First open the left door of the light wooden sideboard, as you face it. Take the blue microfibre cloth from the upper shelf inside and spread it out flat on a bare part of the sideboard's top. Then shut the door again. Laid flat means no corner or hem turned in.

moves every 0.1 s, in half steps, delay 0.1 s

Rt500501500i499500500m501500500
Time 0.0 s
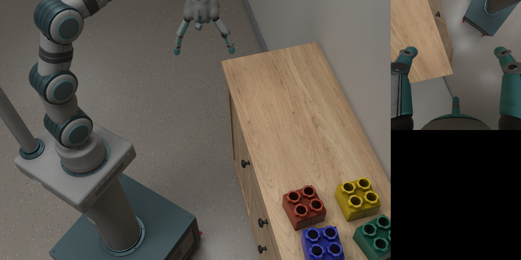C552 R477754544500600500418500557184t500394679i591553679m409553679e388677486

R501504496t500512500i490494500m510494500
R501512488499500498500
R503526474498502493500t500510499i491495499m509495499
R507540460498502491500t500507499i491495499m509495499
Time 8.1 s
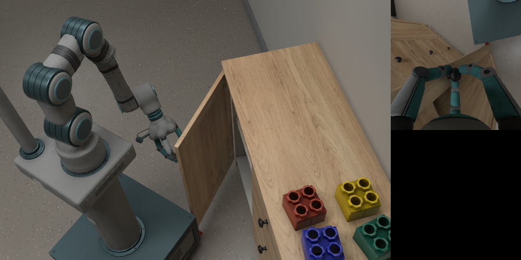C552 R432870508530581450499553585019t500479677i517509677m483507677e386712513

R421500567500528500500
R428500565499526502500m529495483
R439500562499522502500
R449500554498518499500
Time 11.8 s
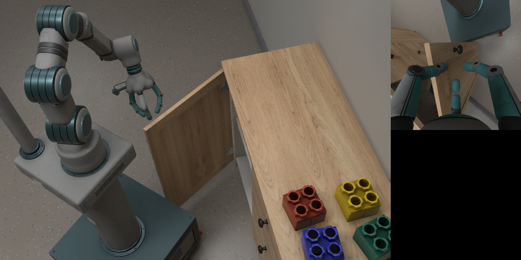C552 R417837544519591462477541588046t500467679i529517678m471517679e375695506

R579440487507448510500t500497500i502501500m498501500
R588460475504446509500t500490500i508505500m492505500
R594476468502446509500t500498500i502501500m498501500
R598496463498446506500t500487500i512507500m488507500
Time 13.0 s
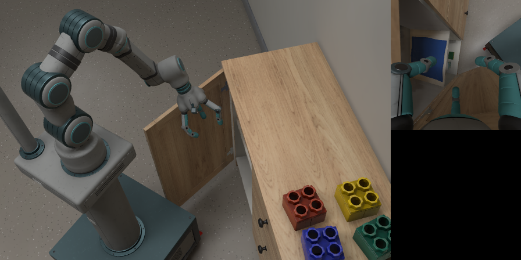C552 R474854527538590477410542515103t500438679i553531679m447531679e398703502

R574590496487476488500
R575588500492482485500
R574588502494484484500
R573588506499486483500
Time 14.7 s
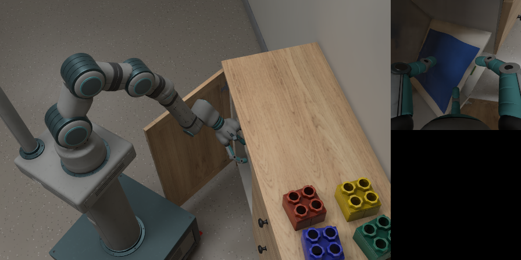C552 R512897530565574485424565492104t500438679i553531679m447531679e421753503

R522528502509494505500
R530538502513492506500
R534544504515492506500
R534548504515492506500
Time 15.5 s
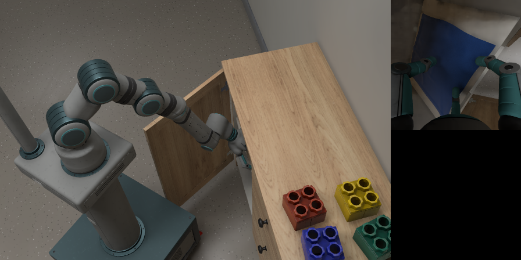C552 R524914532560580502420560495104t500438679i553531679m447531679e427771494

R506508502
hold
hold
hold
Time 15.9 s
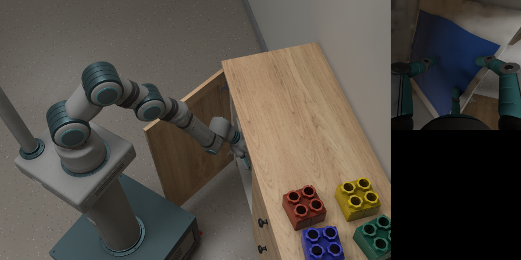C552 R524915532560580504420560495104t500438679i553531679m447531679e427773493

hold
R500504500
R500510500
R500510500
R500506500
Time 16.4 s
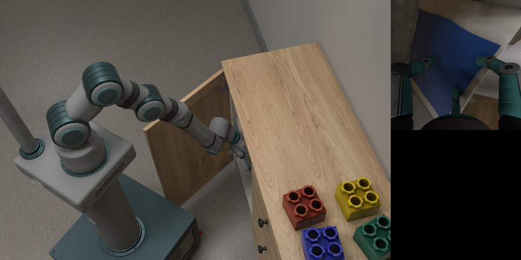C552 R524917532560580504420560495103t500438679i553531679m446530679e427774493

hold
Rm501500500
R498504499t500506499i493497499m508496499
Rt500504500i497499500m503499500
R498504499t500508499i490495499m510495499
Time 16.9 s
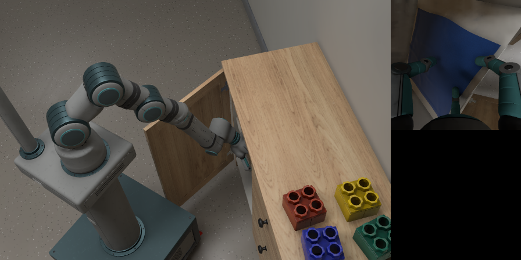C552 R524917532560580504420560495095t500442678i550528678m451527678e427774493

Rt500503500i497499501m502500500
R498504499t500505499i493497499m508497499
R498504499t500503501i498500501m502500501
R496506499t500506499i492497499m508496499
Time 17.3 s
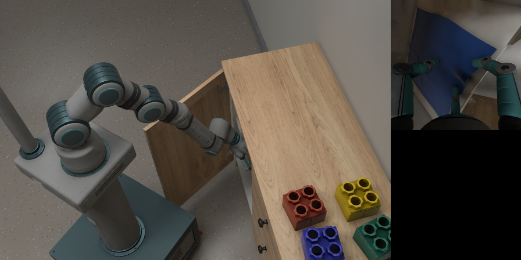C552 R524918532560580504420560495084t500447678i545525678m455525678e427775493

Rt500503501i498500501m503499501
R496504499t500502500i497499500m503499500
R496504501t500509498i489495497m511495497
R496506501t500504500i497500501m502500500
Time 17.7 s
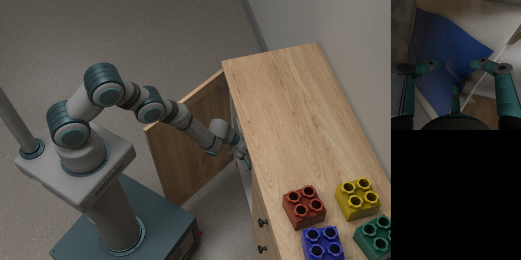C552 R523918532560580504420560495075t500451679i541522678m459522678e427775493

R496504499t500503501i498500502m503500501
R498502499t500501501i500501502m500501502
R496504499t500504500i498500501m502500501
R496504499t500505500i497499501m503499501
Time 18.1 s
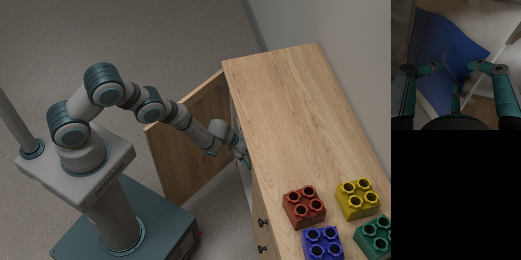C552 R523919532560580504420560495063t500456679i536519678m464519678e427775493

R496506499i496500501m503499501
R494506498t500504501i496499501m504499501
R494506498t500505500i496499500m504499500
R496506499t500505500i495499500m505499500
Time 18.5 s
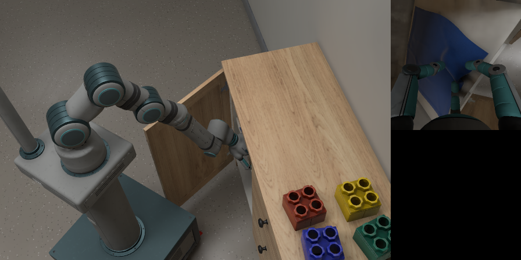C552 R522919532560580504420560495054t500462679i532516679m468516679e426776493

R496506499t500505500i495500500m505500500
R494506498t500505500i496500500m505500500
R494506498t500510500i496500501m505500501
R494506498t500505500i496500501m504500501
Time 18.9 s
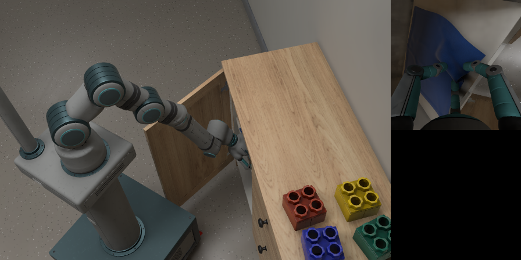C552 R521920532560580504420560495041t500469679i527513678m473513678e426776493

R494508498t500505500i492498501m509497501
Rt500505500i495500500m505500500
R494508498i495500500m505500500
Rt500505500i495500500m505500500
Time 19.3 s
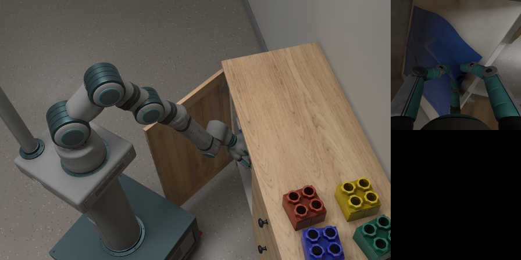C552 R521920532560580504421560495026t500476679i520509678m480509678e426776493

R494506500t500505500i491498501
R494508500t500505500i496500501m504500501
Rt500506500i496500501m504500501
R494506498t500506500i495500501m504500501
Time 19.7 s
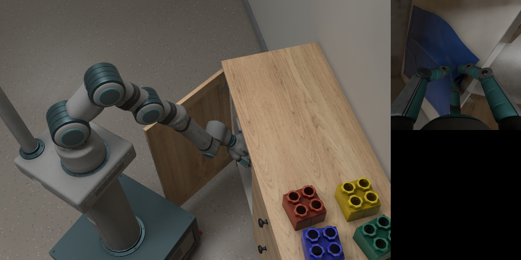C552 R520921532560580504421561495013t500482679i514505678m484506678e426777493

Rt500506500m505500501
R496508499t500507499i494500500m506500500
Rt500503498i497501499m507499499
Rt500507497i494499498m506500498
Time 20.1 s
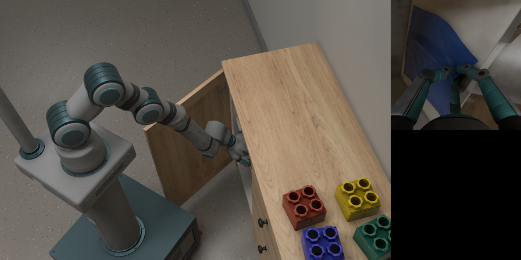C552 R520921532561579504421561495008t500484681i512504680m487504680e425777493

R497508497t500517491i482492489m518493489
R497506497t500526485i471487479m528487479
Rt500530481i466483473m533484474
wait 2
R494496498498502499500
R489490495494504498500
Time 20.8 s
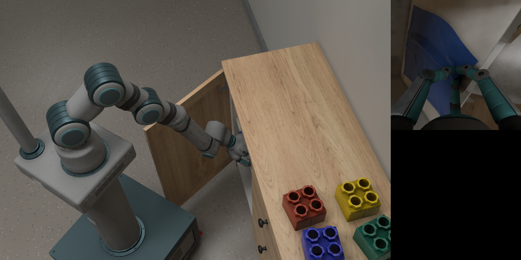C552 R520921532561579504421561495005t500486680i511504679m489504679e425776493

R484478491491506495500t500528482
R480464490487508494500
R473452486484512498500
R466442482481514501500
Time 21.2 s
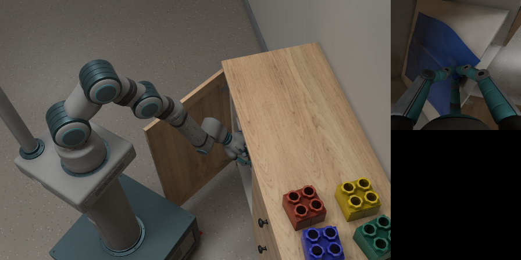C552 R516915529563578495422563494005t500487680i511504679m489504679e424767498

R462432479481514503500
R460428478481514507500
R460424480487514511500
R458422480489514516500
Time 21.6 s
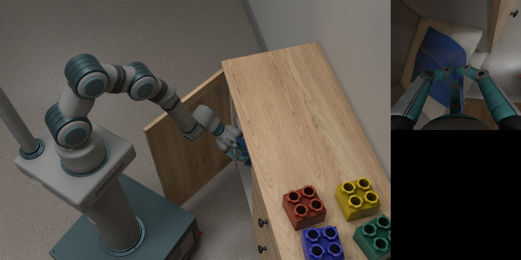C552 R507900524559578480419559494005t500487680i511504679m489504679e421749504

R455418481491512518500
R453414483493510519500
R453410483497510518500
R453408483501510519500
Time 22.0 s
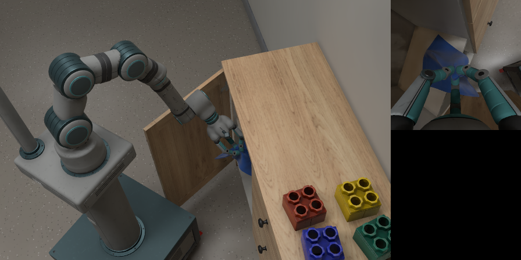C552 R495880520546585473412547499005t500487680i511504679m489505679e416728505

R457404484505508518500
R464402488508508515500
R472398490511506513500
R479396492513504512500
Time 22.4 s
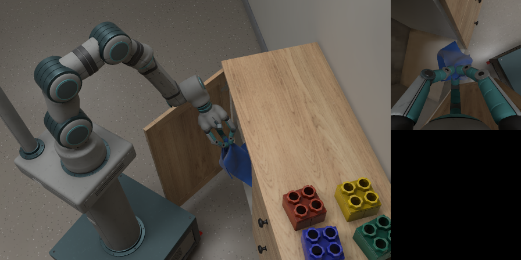C552 R487862517536590476408539505005t500487680i511505679m489505679e407707499

R488394492517502507500
R495396495519500505500
R502398494520500502500
R505404495519500499500
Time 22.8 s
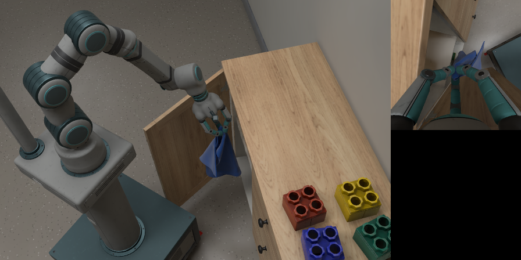C552 R484836516533594492407534511005t500487680i511505679m489505679e396690489

R507418498517498499500
R507436498515498498500
R506456500511500499500
R504472501504500499500
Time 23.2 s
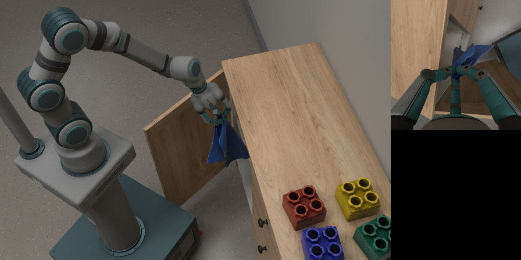C552 R486822516535594503407534514005t500487680i511504679m489505679e388683482

R502484501
hold
hold
hold
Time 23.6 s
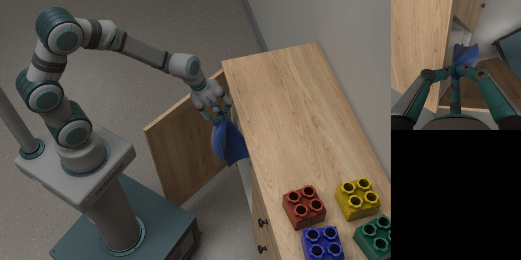C552 R486820516535594503407534514005t500487680i511504679m489505679e387683481

hold
hold
hold
hold
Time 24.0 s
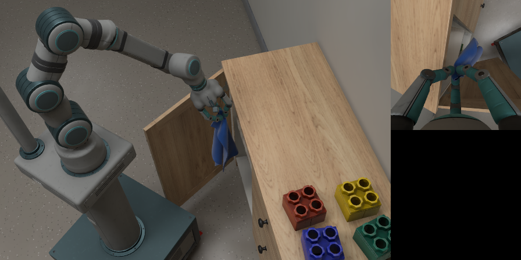C552 R486820516535594503407534514005t500487680i511504679m489505679e387683481

hold
R500500500502500501500
hold
hold
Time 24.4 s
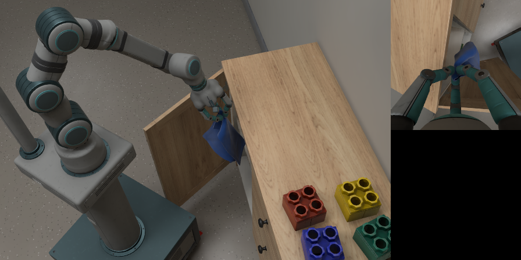C552 R486820516535594504407534514005t500487680i511504679m489505679e387683481

hold
hold
hold
hold
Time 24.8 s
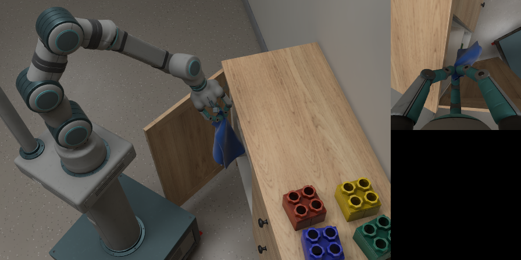C552 R486820516535594504407534514005t500487680i511504679m489505679e387683481

hold
hold
hold
hold
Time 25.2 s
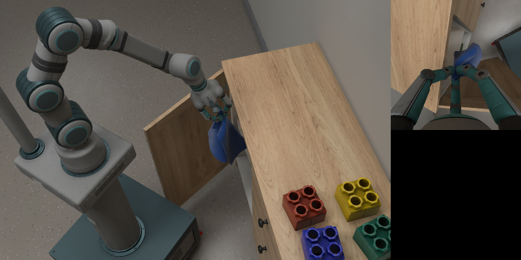C552 R486820516535594504407534514005t500487680i511504679m489505679e387683481

hold
hold
hold
hold
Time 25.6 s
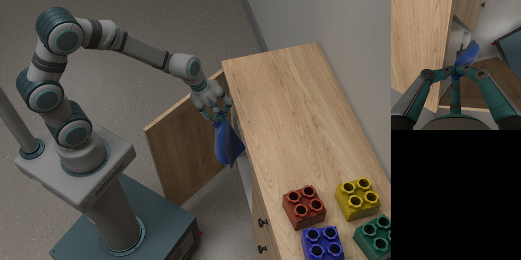C552 R486820516535594504407534514005t500487680i511504679m489505679e387683481

hold
hold
hold
hold
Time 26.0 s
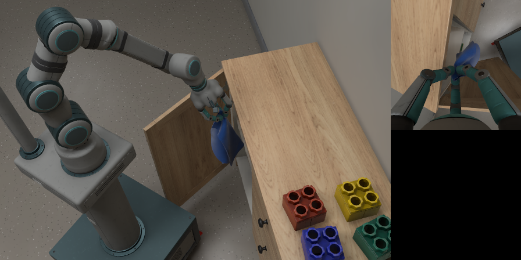C552 R486820516535594504407534514005t500487680i511504679m489505679e387683481

hold
hold
hold
hold
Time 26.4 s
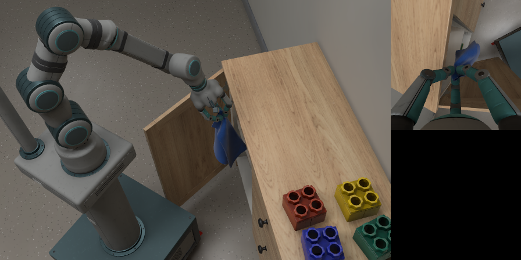C552 R486820516535594504407534514005t500487680i511504679m489505679e387683481

hold
hold
hold
hold
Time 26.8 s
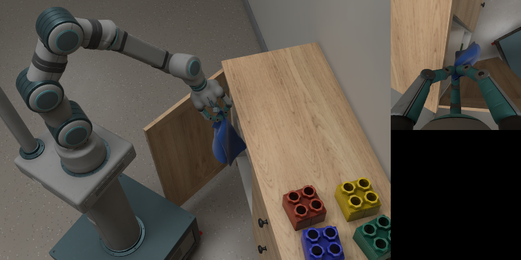C552 R486820516535594504407534514005t500487680i511504679m489505679e387683481

hold
hold
hold
hold
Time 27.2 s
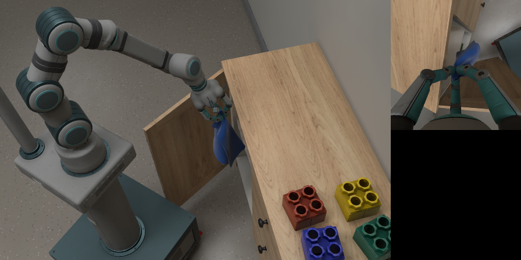C552 R486820516535594504407534514005t500487680i511504679m489505679e387683481

hold
hold
hold
hold
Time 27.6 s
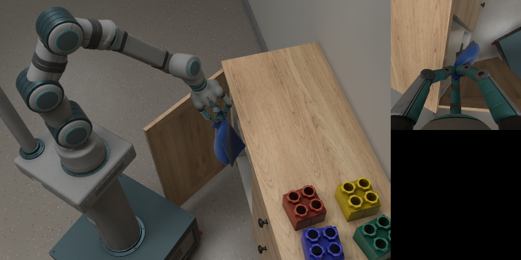C552 R486820516535594504407534514005t500487680i511504679m489505679e387683481

hold
hold
hold
hold
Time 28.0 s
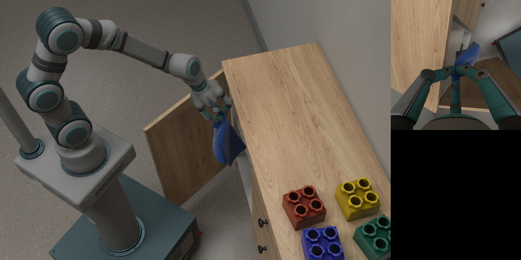C552 R486820516535594504407534514005t500487680i511504679m489505679e387683481

hold
hold
hold
hold
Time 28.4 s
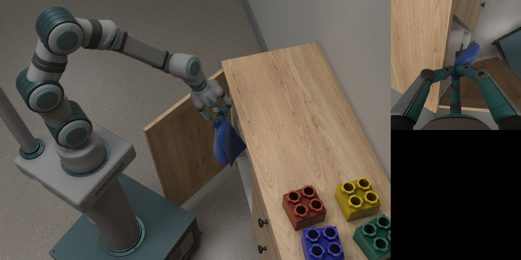C552 R486820516535594504407534514005t500487680i511504679m489505679e387683481

hold
hold
hold
hold
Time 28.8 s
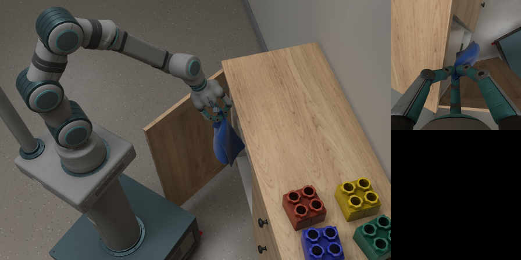C552 R486820516535594504407534514005t500487680i511504679m489505679e387683481

hold
hold
hold
hold
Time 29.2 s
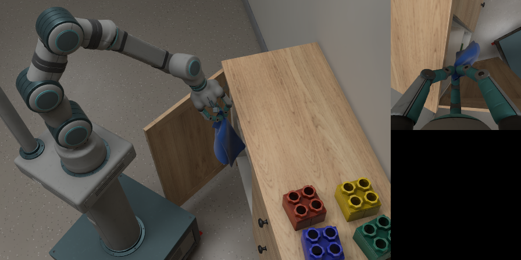C552 R486820516535594504407534514005t500487680i511504679m489505679e387683481

hold
hold
hold
hold
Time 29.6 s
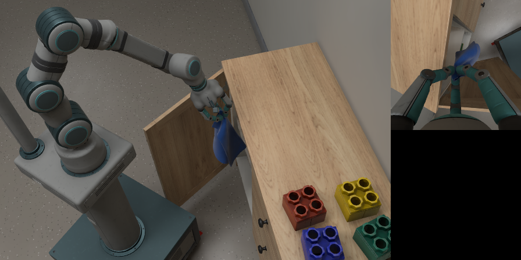C552 R486820516535594504407534514005t500487680i511504679m489505679e387683481

hold
hold
hold
hold
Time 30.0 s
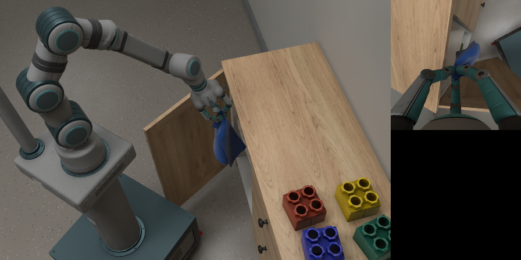C552 R486820516535594504407534514005t500487680i511504679m489505679e387683481

hold
hold
hold
hold
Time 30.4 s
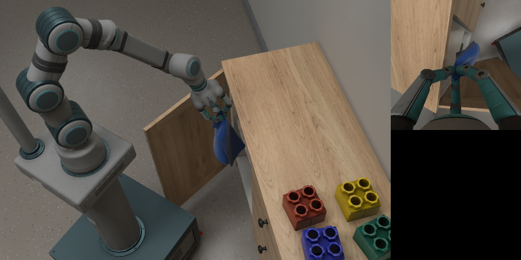C552 R486820516535594504407534514005t500487680i511504679m489505679e387683481

hold
hold
hold
hold
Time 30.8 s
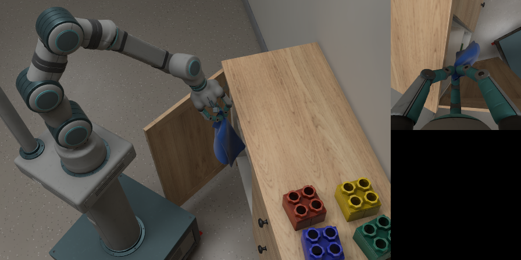C552 R486820516535594504407534514005t500487680i511504679m489505679e387683481

hold
hold
hold
hold
hold
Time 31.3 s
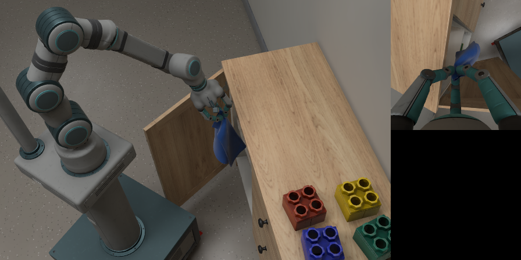C552 R486820516535594504407534514005t500487680i511504679m489505679e387683481

hold
hold
hold
hold
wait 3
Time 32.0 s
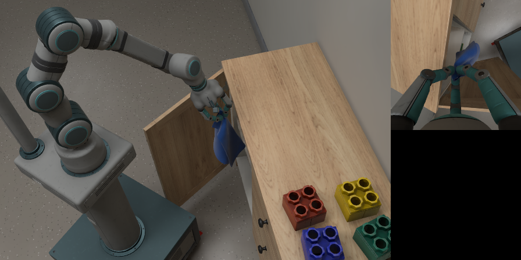C552 R486820516535594504407534514005t500487680i511504679m489505679e387683481

hold
hold
hold
hold
hold
